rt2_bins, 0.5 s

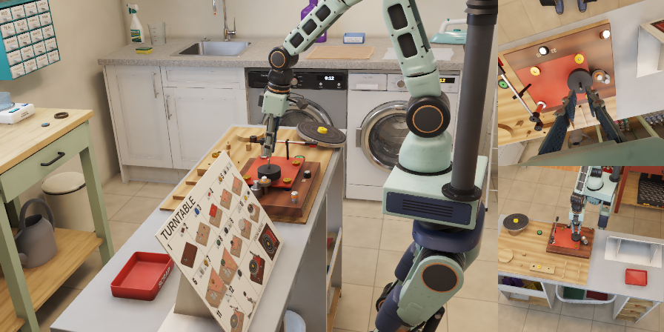R 477 15 179, 19 4 -98, -18 98 1, 24. Base. Camera -166 1358 803, 43 -80 -42, -89 -45 -6

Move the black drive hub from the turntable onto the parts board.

0 130 128 116 128 128 128 212 128 128 128
